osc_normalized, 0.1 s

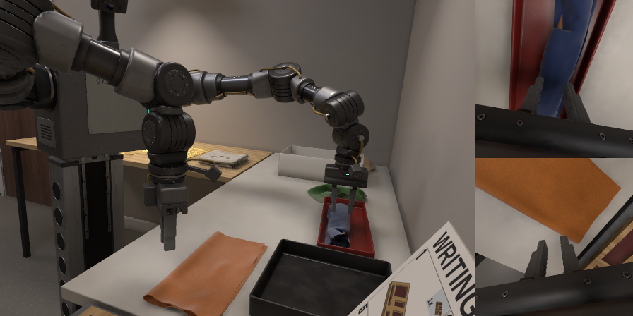R 516 -145 870, 0 0 -100, 89 -45 0, 22. L 663 350 843, 1 0 -100, -93 -37 -1, 34. Base. Camera 963 -494 1161, -62 76 -22, 77 64 5

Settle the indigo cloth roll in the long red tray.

[0.000, 0.000, 0.000, 0.000, 0.000, 0.000, 0.60, 0.001, 0.002, -0.029, 0.000, 0.000, 0.000, 0.39, 0.000, 0.000, 0.000]
